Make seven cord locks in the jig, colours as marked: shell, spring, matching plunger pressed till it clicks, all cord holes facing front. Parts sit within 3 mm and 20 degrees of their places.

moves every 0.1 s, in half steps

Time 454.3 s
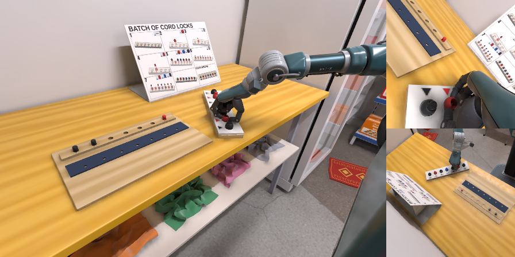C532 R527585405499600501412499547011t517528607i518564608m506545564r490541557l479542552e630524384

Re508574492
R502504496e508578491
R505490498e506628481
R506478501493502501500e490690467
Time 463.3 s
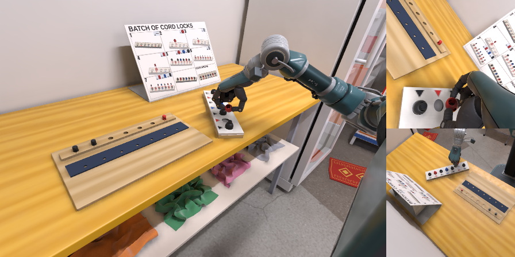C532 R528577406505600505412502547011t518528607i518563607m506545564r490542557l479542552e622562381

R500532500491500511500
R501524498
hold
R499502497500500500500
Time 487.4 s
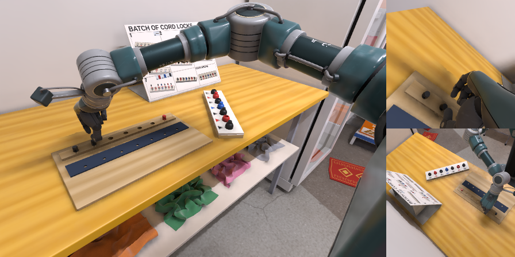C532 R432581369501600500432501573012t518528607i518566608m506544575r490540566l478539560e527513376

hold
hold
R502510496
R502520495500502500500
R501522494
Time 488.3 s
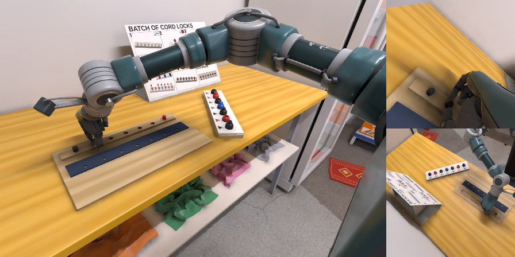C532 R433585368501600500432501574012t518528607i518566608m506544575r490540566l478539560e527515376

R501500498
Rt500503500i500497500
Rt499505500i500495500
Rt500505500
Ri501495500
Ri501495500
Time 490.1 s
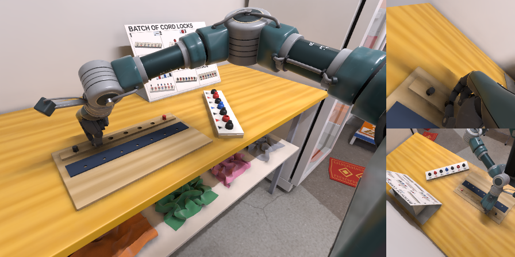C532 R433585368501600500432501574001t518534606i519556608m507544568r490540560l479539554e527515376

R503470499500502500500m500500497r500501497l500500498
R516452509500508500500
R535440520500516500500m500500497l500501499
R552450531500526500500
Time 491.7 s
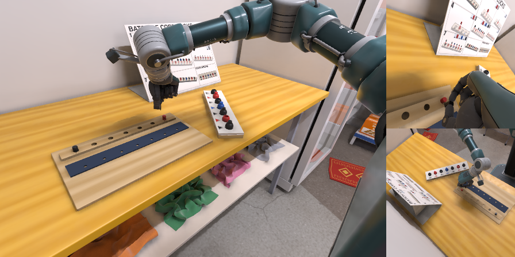C532 R476572400500600500514500599002t518534606i519556608m507545563r490543556l478542551e552504389

R556498542500536500500
R557498540500536500500
R557498540501536498500
R557498540501536498500
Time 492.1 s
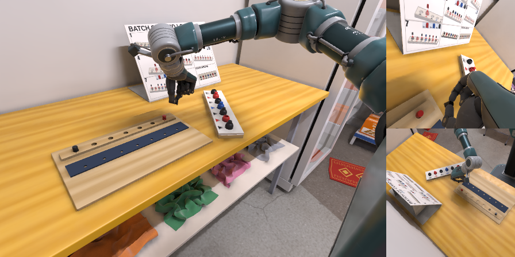C532 R488572410500600500541500591002t518534606i519556608m507545563r490543556l478542551e559505392

R559498541501536498500
R560496544500536500500
R558494543500536500500
R559494541501536498500
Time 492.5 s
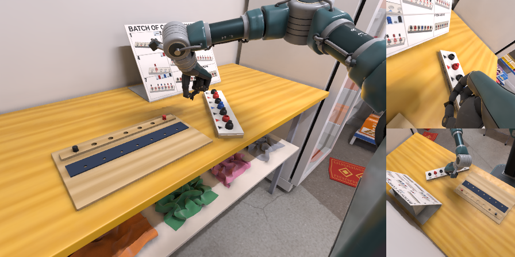C532 R501571420500600500564501577002t518534606i519556608m507545563r490543556l478542551e566506394

R559496541501536498500
R559498541500536500500
R560500542500536500500e524502504
R565500546501532498500
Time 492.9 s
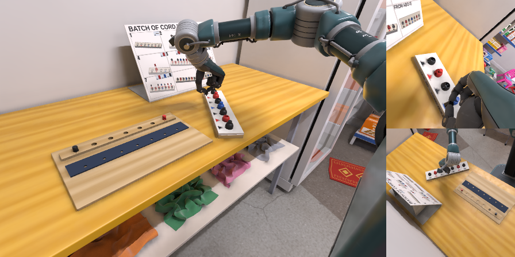C532 R514571430500600499582501557002t518534606i519556608m507545563r490543556l478542551e572507395

R566498549501524498500
R553502538500514500500
R533502523
R515500511
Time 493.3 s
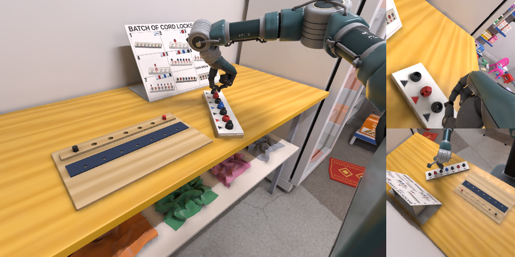C532 R525571438500600499589501546002t518534606i519556608m507545563r490543556l478542551e578508396

hold
hold
R500500496
hold
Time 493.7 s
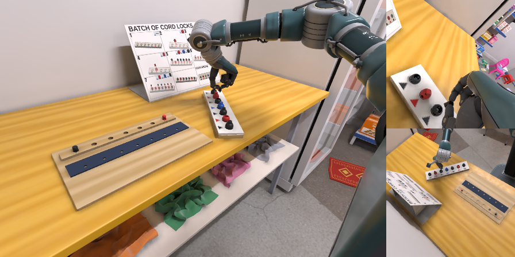C532 R526572439500600499589500546002t518534606i519556608m507545563r490543556l478542551e579508396

R500508496501500498500
R497516497500502496500
R496522494499502493500
R497526492498502490500
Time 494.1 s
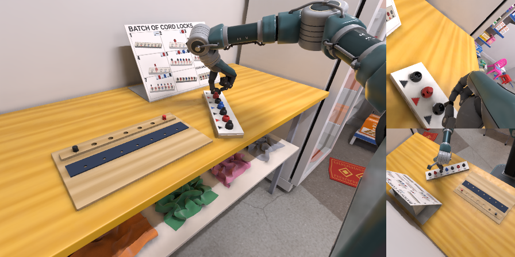C532 R525575439503600499589498546002t518534606i519556608m507545563r490543556l478542551e576510396

R498522495
R499512497
hold
hold
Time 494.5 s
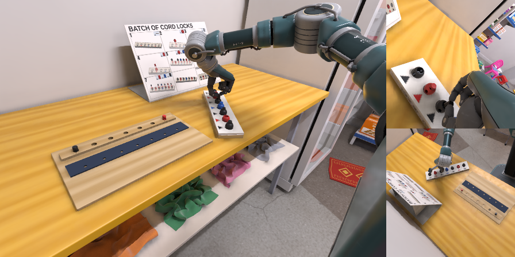C532 R525578438506600498589496545002t518534606i519556608m507545563r490543556l478542551e574511396

hold
R501498498
hold
hold
R501498498
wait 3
R499496497
hold
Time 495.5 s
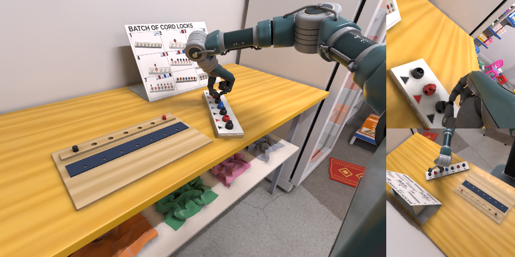C532 R525578439506600498589496545002t518534606i519556608m507545563r490543556l478542551e574511396

hold
R501498498
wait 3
R501502498
R501506498
R501510498
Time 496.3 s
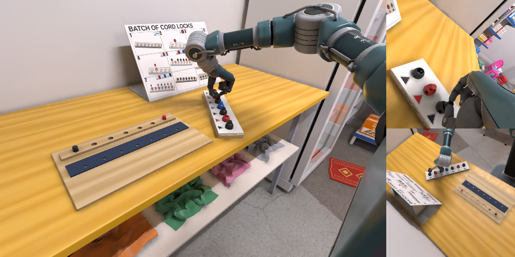C532 R525579439506600498589496545002t518534606i519556608m507545563r490543556l478542551e574512397

R501510498
R502510496
R502512496
R501498498
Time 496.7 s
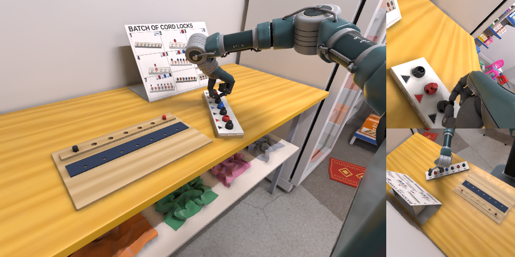C532 R526580439506600499589496545002t518534606i519556607m507545563r490543556l478542551e574512397

hold
hold
hold
hold
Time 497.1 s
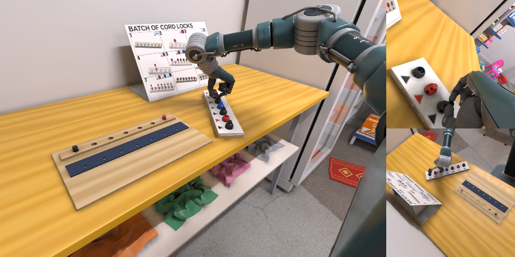C532 R526580439506600498589496545002t518534606i519556608m507545563r490543556l478542551e574512397

R499500497
R499496497
R501482498
R501468498
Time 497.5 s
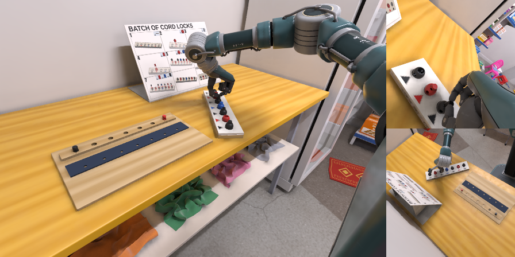C532 R526578439506600498589496545002t518534606i519556608m507545563r490543556l478542551e574512397

R499462497
R500466496
R499478497
hold
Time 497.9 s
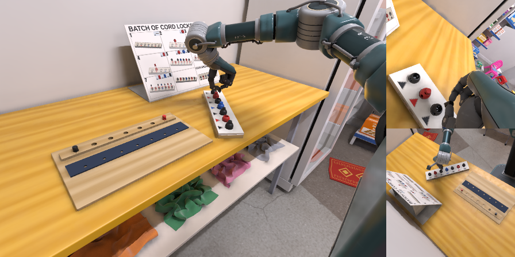C532 R525572439506600498589496545002t518534606i519556608m507545563r490543556l478542551e575509396

hold
hold
R501506494
R501516494t500505498i501494496
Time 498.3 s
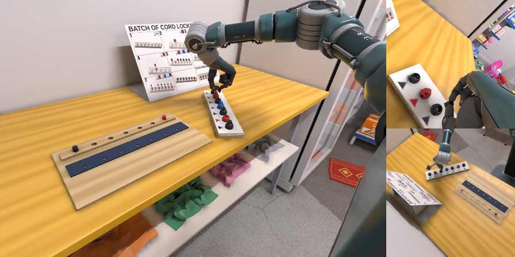C532 R525572439506600498589496545002t518534606i519556608m507545563r490543556l478542551e575509396

R502526496
R502528496
R499520497501498498500
R499510497
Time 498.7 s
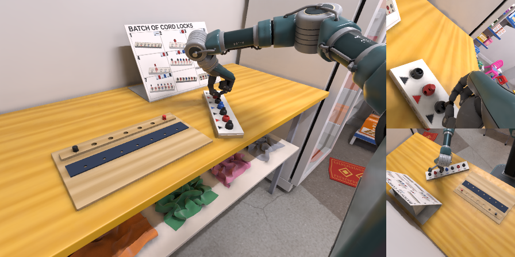C532 R526578439506600498589495546002t517534606i519556608m507545563r490543556l478542551e574511396

R499504497500500500500
hold
hold
hold
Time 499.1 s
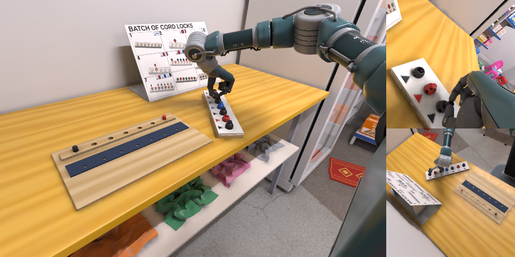C532 R525579438506600498589495546002t517534606i519556607m507545563r490543556l478542551e574512397

R502498496
R502496496
hold
R501498498
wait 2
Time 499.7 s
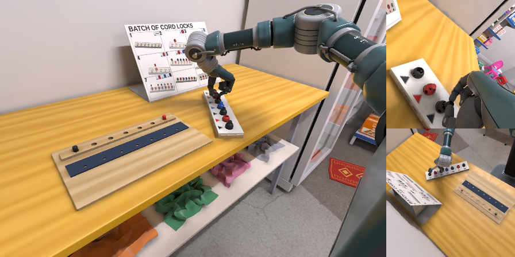C532 R526578439506600498589495546002t517534606i519556607m507545563r490543556l478542551e574512397

hold
hold
R499496497
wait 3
R501502498
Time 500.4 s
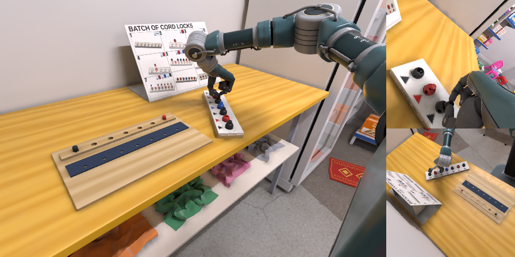C532 R525578439506600498589495546002t517534606i519556607m507545563r490543556l478542551e574512397

R501506498
R501510498
R500510496
R500510496
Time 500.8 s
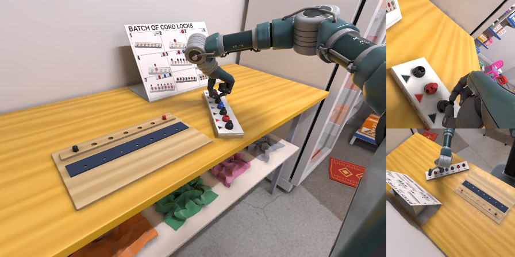C532 R525580439506600499589495546002t517534606i519556607m507545563r490543556l478542551e574512397

R502512496
R501498498
hold
hold
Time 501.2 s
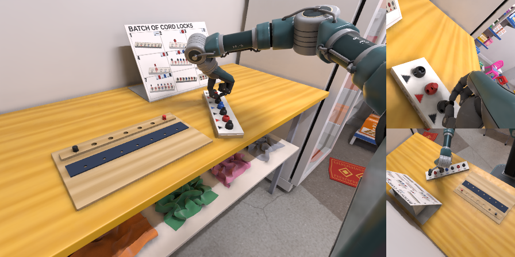C532 R525580439506600498589495546002t517534606i519556607m507545563r490543556l478542551e574513397

hold
hold
hold
R499484497
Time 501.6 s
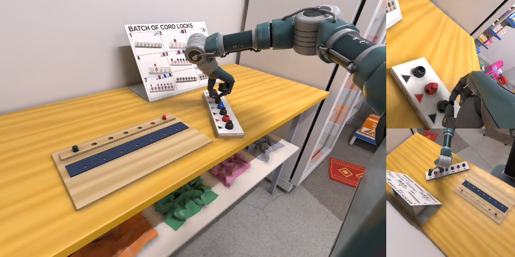C532 R526580439506600498589495546002t517534606i519556607m507545563r490543556l478542551e574512397

R498468499
R498460499
R500462500
R501476498
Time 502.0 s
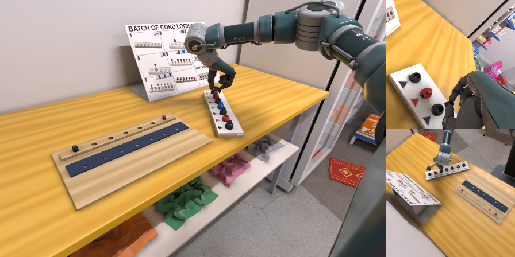C532 R525572439506600498589495546002t517534606i519556607m507545563r490543556l478542551e574510396

hold
hold
R500508496
R500516496
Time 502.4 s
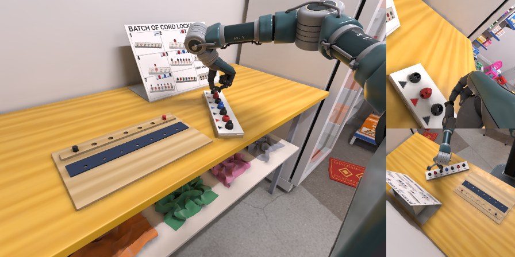C532 R525573439506600498589495546002t517534606i519556607m507545563r490543556l478542551e575509396

R501524494
R501526494
R501520494
R500512496
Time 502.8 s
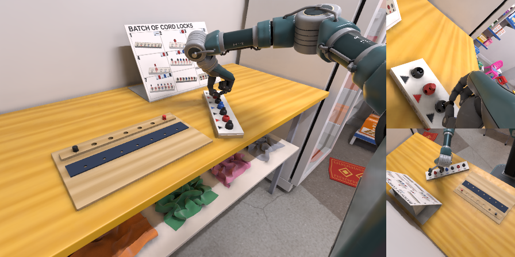C532 R525578438506600498589495546002t517534606i519556607m507545563r490543556l478542551e574512397

R501504498
hold
hold
hold
R501502498
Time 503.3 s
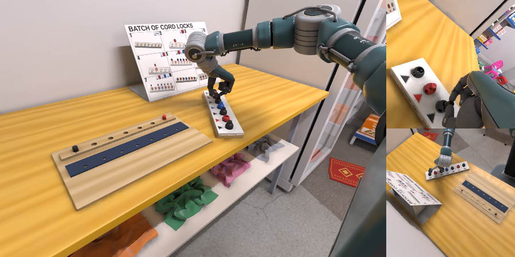C532 R525579438506600498589495546002t517534606i519556607m507545563r490543556l478542551e574512397

R500504500
R500504500
hold
hold
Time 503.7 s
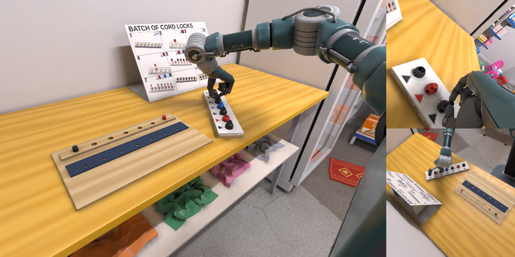C532 R525580439506600498589495546002t517534606i519556607m507545563r490543556l478542551e574513397

hold
R500498496
hold
Rt502505498i501494498
hold
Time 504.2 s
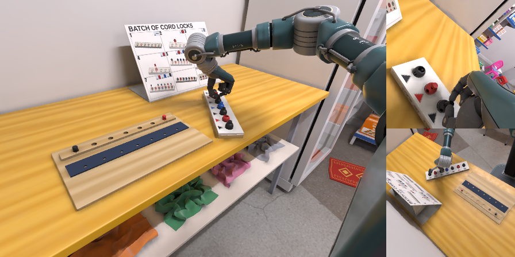C532 R525580438506600498589495546002t518534606i519556607m507545563r490543556l478542551e574513397

hold
hold
hold
R501496498
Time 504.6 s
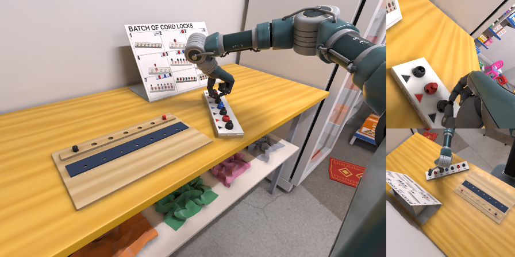C532 R525580439506600498589495546002t519534606i519556608m507545563r490543556l478542551e574513397

hold
hold
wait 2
R501500498
R501504498
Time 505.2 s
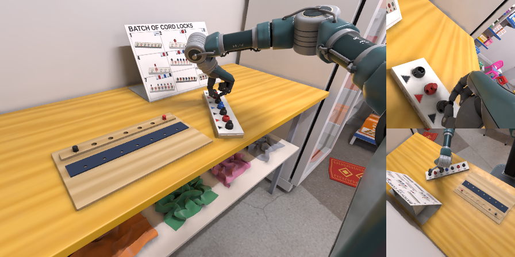C532 R525579439506600498589495546002t519534606i519556608m507545563r490543556l478542551e574513397

R501508498
R501508498
hold
hold
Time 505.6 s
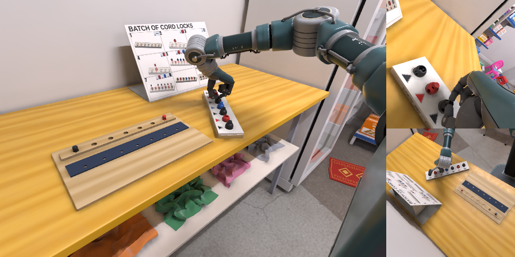C532 R526581439506600498589495546002t519534606i519556608m507545563r490543556l478542551e574513397

Rt500505498
Rt500503499i501497499
Rt500499500i500500501
Ri500501500
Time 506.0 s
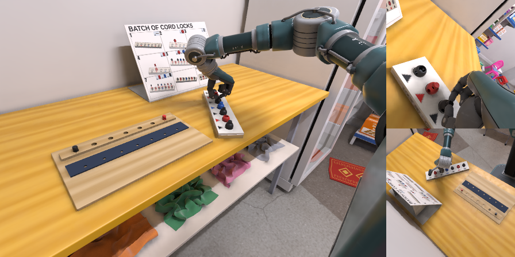C532 R526581439506600498589495546002t518534607i519557609m507545563r490543556l478542551e574513397

Rt500498500i499502499
Rt500498500i499502499
Rt500496501i499503500
Rt500497500i500503500m500500501
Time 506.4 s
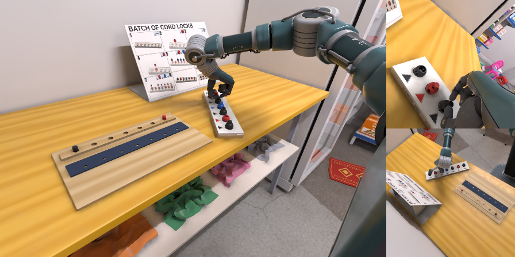C532 R526581439506600498589495546006t518531607i518559608m507545563r490543556l478542551e574513397

Rt500500499i500504500m500499505r500499502l500499501
R501496498501500503500t499502499m500498507r500498506l501498505
R502490496502500505500i500501500m500498508r500498504l501499504
R502484496503500508500m500500506r500498507l501499506
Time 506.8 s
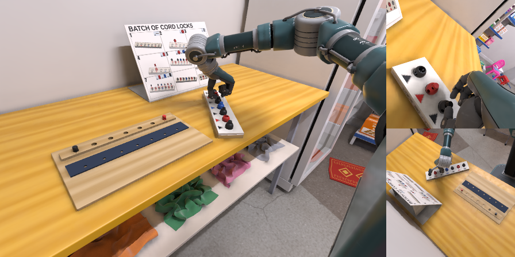C532 R526580439505600499589496546007t518531606i518563608m507543569r490541560l478540554e575513397

R500484496502500510500m500501504
R500490496m500501503r500499505l500499504
Rr500500502l500500502
R501498498
